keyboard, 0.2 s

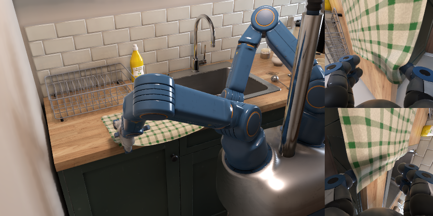R 171 660 1134, -29 67 68, -27 -74 62, 70, tips 0 -47 116, 15 45 117, -15 46 117. L -187 659 982, -29 67 68, 26 74 -61, 70, tips 0 47 116, 16 -45 117, -15 -45 117. Camera 1604, -2 48 88, 100 5 0

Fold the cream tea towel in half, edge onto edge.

R> x6 thumb 0 4 0 index 0 -4 0 middle 0 -4 0 L> x6 thumb 0 -4 0 index 0 4 0 middle 0 4 0
